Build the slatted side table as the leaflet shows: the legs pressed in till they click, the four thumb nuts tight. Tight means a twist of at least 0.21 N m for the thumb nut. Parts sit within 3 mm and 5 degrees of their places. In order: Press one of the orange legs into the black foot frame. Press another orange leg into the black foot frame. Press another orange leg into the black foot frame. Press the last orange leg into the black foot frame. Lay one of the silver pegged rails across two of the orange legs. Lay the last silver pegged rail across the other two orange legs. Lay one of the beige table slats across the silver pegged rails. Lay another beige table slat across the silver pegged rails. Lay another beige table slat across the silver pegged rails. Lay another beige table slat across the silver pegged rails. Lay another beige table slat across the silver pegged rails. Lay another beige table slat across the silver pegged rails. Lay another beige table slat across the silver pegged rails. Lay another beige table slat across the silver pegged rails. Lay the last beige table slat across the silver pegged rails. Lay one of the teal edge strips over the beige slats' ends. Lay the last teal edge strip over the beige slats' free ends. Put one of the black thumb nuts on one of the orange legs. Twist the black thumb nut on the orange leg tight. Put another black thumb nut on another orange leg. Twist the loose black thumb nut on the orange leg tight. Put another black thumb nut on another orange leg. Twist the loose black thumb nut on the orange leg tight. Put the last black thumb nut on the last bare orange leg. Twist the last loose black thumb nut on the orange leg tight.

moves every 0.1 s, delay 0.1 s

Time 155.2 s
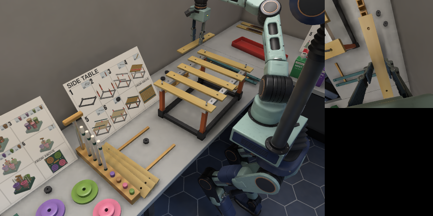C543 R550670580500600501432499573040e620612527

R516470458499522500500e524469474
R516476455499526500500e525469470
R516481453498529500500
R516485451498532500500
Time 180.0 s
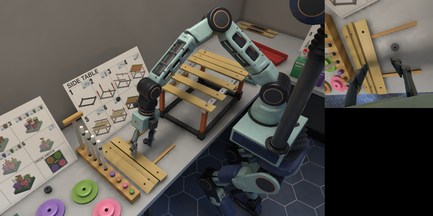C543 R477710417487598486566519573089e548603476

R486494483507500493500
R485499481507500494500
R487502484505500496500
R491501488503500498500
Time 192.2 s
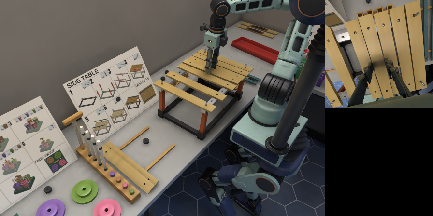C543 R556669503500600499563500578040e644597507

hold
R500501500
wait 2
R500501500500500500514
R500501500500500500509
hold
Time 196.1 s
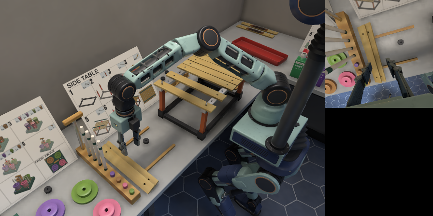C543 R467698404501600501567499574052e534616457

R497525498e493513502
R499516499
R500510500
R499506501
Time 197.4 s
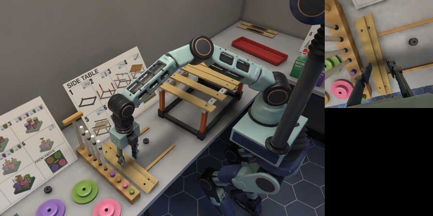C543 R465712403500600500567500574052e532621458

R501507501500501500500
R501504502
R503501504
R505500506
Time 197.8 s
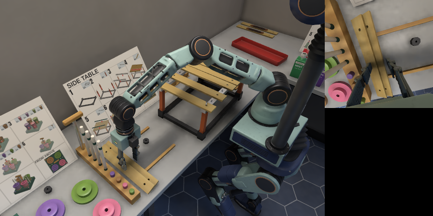C543 R466714403500600499567501574053e531622458

R506499506
R506499506
R505498506
R505498506
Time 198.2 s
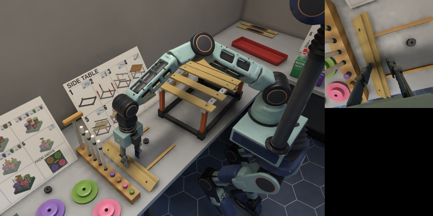C543 R468713406499600499568501574053e533619461

R505499505499500500500
R504500505498500502500
R504502505495500504500
R504503504493500506500
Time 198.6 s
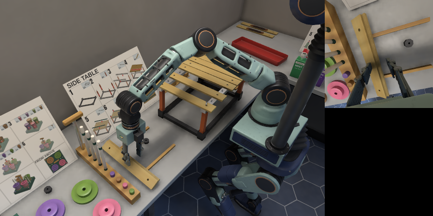C543 R469713407496600496567505574053e535617464

R504504505492500507500
R504504504492500507500e512493526
R504505504492500507500
R504505503493500506500
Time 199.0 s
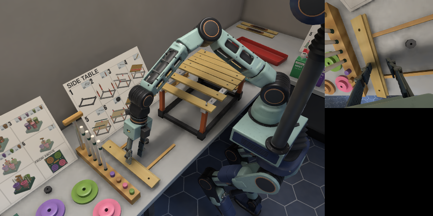C543 R470714409483597482565525572053e542611477

R504504504495500503500
R504503504498500501500
R505503505
R505502506
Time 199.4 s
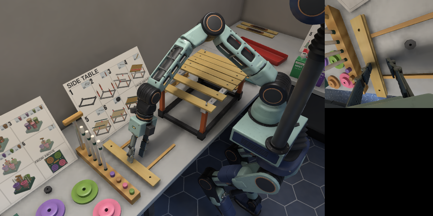C543 R472714410478595476564532570053e544610482

R505502505
R504503504
hold
hold
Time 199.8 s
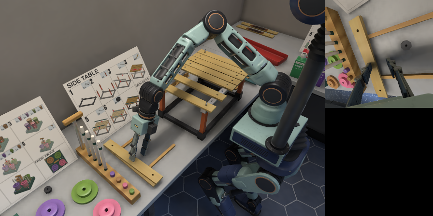C543 R474714412478595476564532570053e546608483

hold
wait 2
R500497501
R500493500
R497491497503499497500
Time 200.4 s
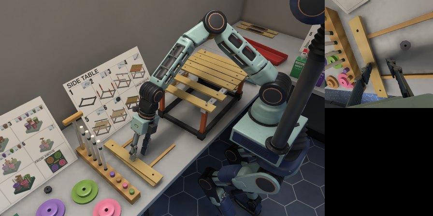C543 R474713413479595477564531570052e547608483

R494492494506499495500
R490494492509498493500
R489494490510498491500
R490494490510498491500
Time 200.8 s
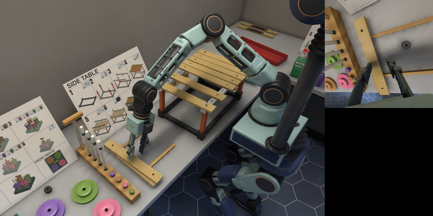C543 R471710410488598486565518574052e540612473

R492495492509498493500
R494496494507499495500
R495498496505500497500
R497498498503500498500
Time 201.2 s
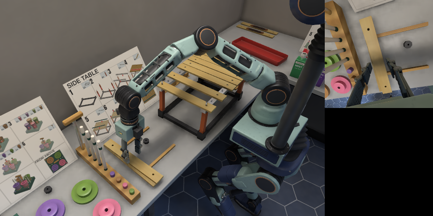C543 R468708406498600497564503577052e535617462

R499499499502499499500
hold
hold
hold
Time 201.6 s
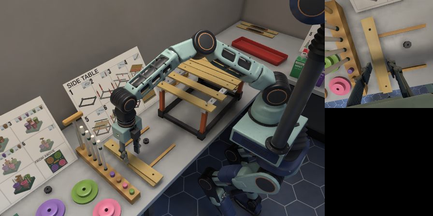C543 R467707406500600500563500577052e534617461

hold
hold
R499505500e498505502
R499509501e497507503
R500510501
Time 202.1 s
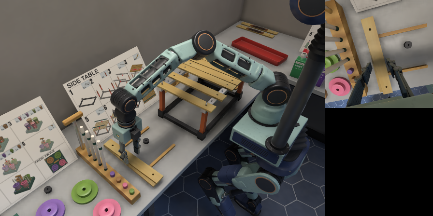C543 R467709406500600500564500577052e533619461

R500508501
R500506500
R500505500
hold
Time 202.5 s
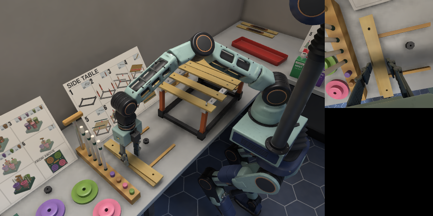C543 R467712406500600500564500577052e533620461

hold
R500499500500500500460
R500500500500500500460
R500500500500500500460
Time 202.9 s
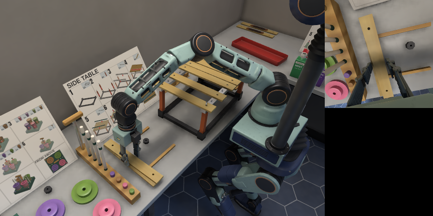C543 R467712406500600500564500577044e533620461

R500500500500500500460
hold
hold
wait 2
R500491500
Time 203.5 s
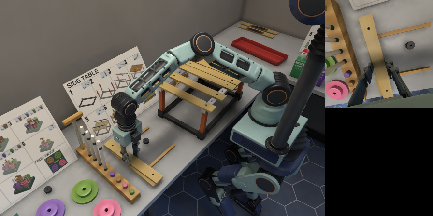C543 R467712406500600500564500577040e533620461

R500481500
R500468500
R500459500
R500453501e508486497
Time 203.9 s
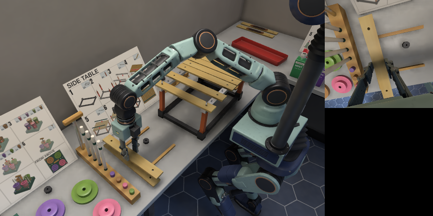C543 R467702406500600500563500577040e535616461

R501451501e508487497
R505451506e511484500
R510452511e515480504
R518456519e520475513
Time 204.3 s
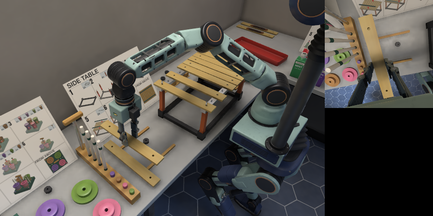C543 R469681408500600500563500577040e539610460

R524464525e525474520
R528472530e530473524
R532477534e535473525
R534483535e537475524
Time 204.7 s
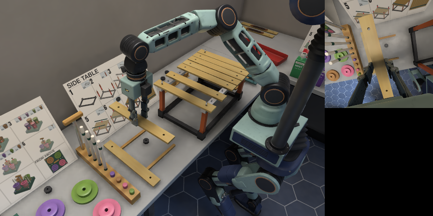C543 R479666420499600500563501577040e550598469

R534487536e539477521
R535490537e542479518
R536493537e544481515
R536496538e545482511
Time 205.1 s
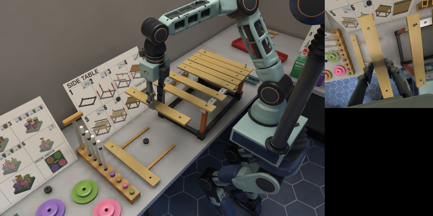C543 R494660435499600499563501577040e569587479

R536497538e546483506
R536498538e546485502
R536500537e544489503
R536500538e540496511
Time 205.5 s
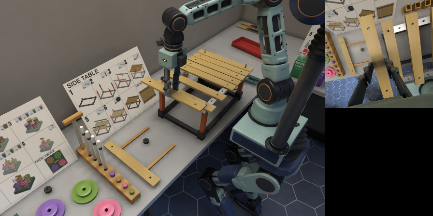C543 R511659454499600499563501577040e595578482

R536500538e539501518
R536500538e538506522
R536500538e537510525
R536501538
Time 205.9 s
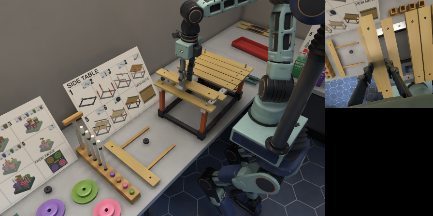C543 R525659468499600500563501577040e609579488

R534503537
R530507531
R522510523
R514511515
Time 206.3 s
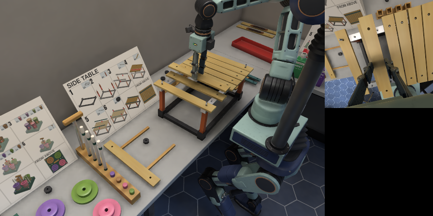C543 R538661483499600499564501577040e624585498

R507510508
R503508503
R501505501
R500503501
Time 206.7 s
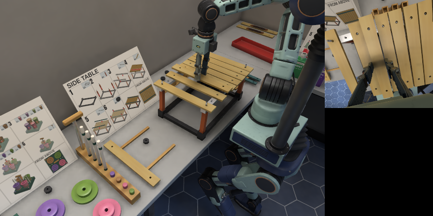C543 R541665486500600500563500577040e628587501

hold
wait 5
R500501500
R500503500
R500505500
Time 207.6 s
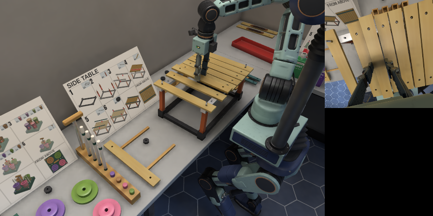C543 R541666486500600499563500577040e628587501

R500505500
R500504499
R500504499
R500504500
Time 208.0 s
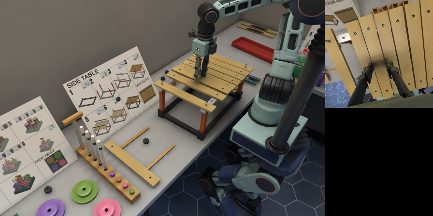C543 R541668486500600499564500577040e628587501

hold
R500500500
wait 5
R500500500500500500515
R500500500500500500509
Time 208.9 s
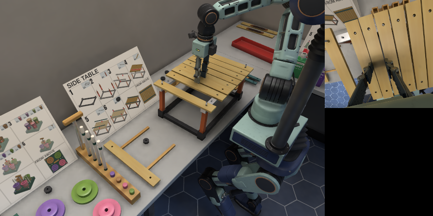C543 R541669486500600500564500577040e628587501

hold
hold
hold
R500494500
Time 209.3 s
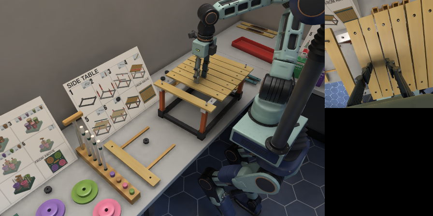C543 R541669486500600500564500577049e628587501

R499487499
R493486493
R485488485500500500503
R476493475
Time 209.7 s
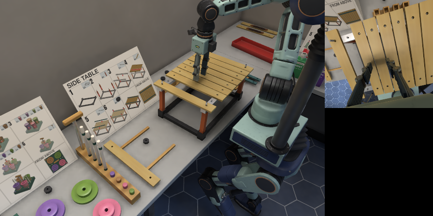C543 R539664484500600499563501577049e627586500

R469497467500501500500
R466500464
R464501462500501500500e460488475
R465502463e460492477
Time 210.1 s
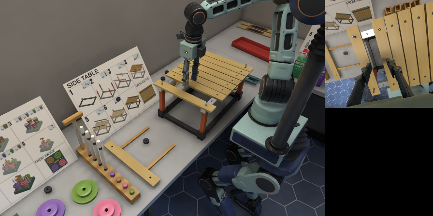C543 R526663469501600500564500577052e613580491

R465504464e462496481
R466506465e461502489
R465508464499501501500e458508496
R465510464e456512499
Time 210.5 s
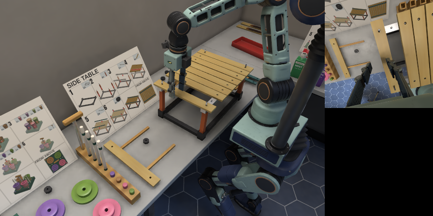C543 R511664453501600500565499576052e595578483

R464512464e454516498
R465514465e454518496
R465517464500501502500e454520493
R465519465
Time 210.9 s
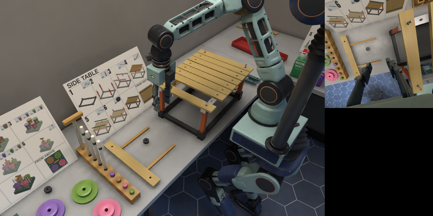C543 R496670438501600500565499576052e574585481

R465521465
R466523466
R467525467499501501500e461528481
R469528469e464530480
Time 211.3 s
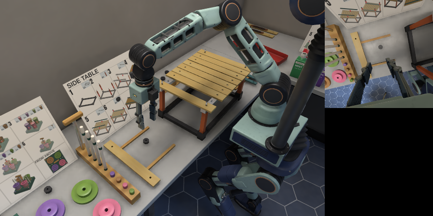C543 R482679422501600500566499575052e555595474

R470532471e466531479
R473536473500500501500
R477540477
R483541483
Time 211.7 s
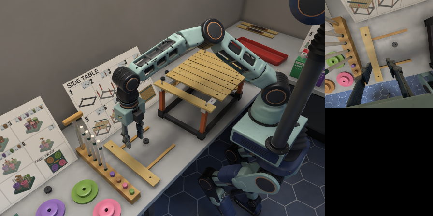C543 R469695409501600500567499574052e538612461

R489537490
R494530495
R497521498
R499512499
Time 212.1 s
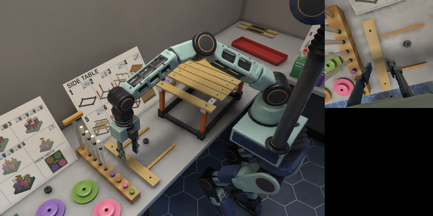C543 R465707405500600500567499574052e534618458

R500507500
R500504500
hold
hold
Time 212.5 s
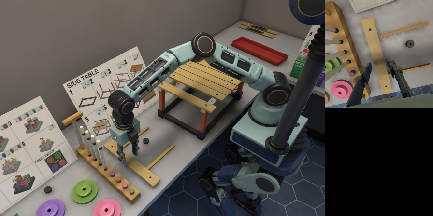C543 R465709405500600500567500574052e533619458

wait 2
R500505500500501500500e498505503
R501510500
R501512501500501500500
R500508501
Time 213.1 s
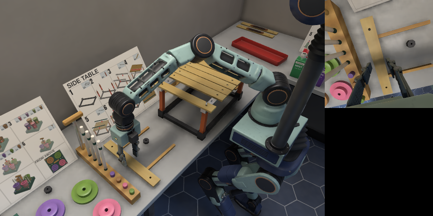C543 R466712405500600500567500574052e532620459

R500506501
R500504500
hold
hold
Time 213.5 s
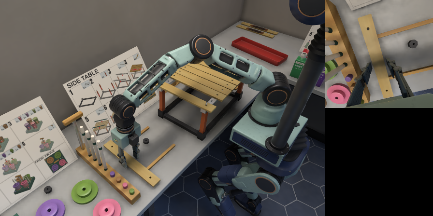C543 R466714406500600500568500573052e532621459

R500500500500500500460
R500500500500500500460
R500500500500500500460
R500500500500500500460
R500500500500500500490
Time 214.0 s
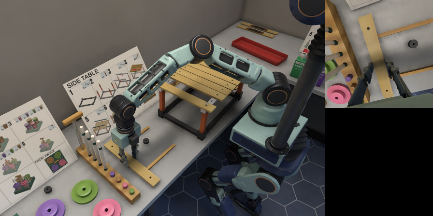C543 R466714406500600500568500573041e532621459

R500500500500500500490
R500500500500500500490
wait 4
R500491500
R500479500
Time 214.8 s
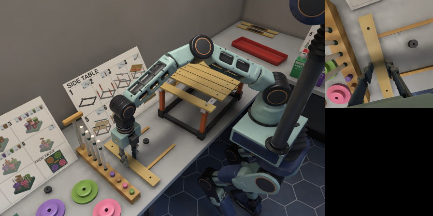C543 R466714406500600500568500573040e532621459

R500465500
R500456500
R499448500e508485497
R500446501e508487496
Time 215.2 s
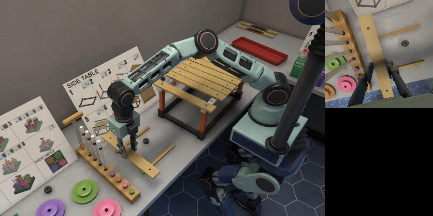C543 R466695405500600500568501574040e536614458

R503447504e510484496
R508448507e512482499
R515452515
R523458523500499499500
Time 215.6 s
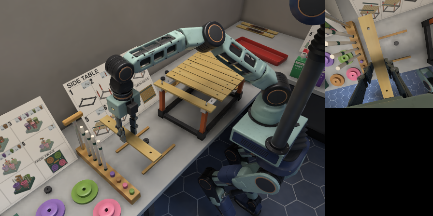C543 R468675408499600500568501574040e540608458

R529467529
R533474533501499499500
R536481536e538473527
R538485537500499499500e541475526
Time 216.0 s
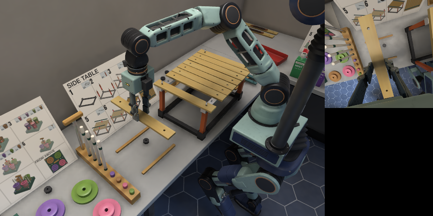C543 R481661421499600500567500575040e553595467

R538489538e544476522
R538491537500499498500e546478515
R539494538501499498500e548479509
R539495539501499499500e550481504
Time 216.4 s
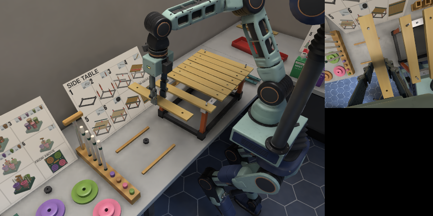C543 R497656437500600500566500575040e573584477

R535497536e547483494
R532499532500499498500e543484485
R530501529e537488483
R528504527e531494496
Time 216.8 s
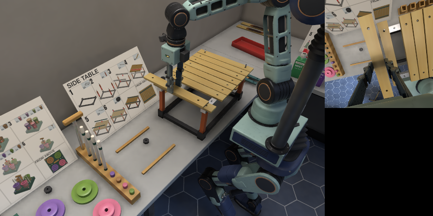C543 R512655453500600500564500576040e595576475

R527505526501499499500e526501516
R526508526e523505525
R524514524
R518518518
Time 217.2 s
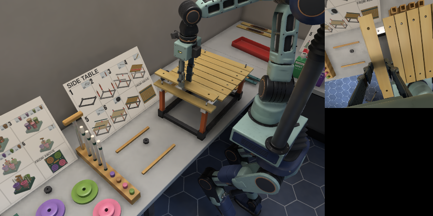C543 R523658464500600501564499577040e607575479

R510516509
R504512503
R501508501
R500505500
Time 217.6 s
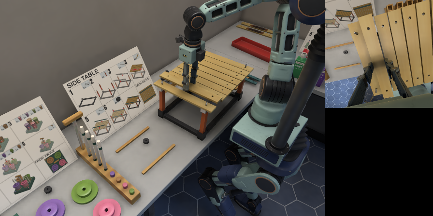C543 R527665468501600501564499577040e611577483

hold
R500500500
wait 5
R500501500
R500503500
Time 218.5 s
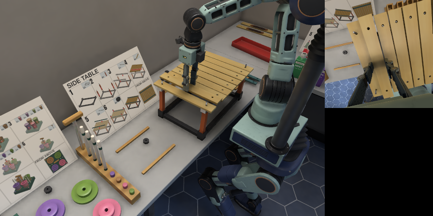C543 R527666468501600501564499577040e611577483

R499504501
R499504501
R500504500
R500504500
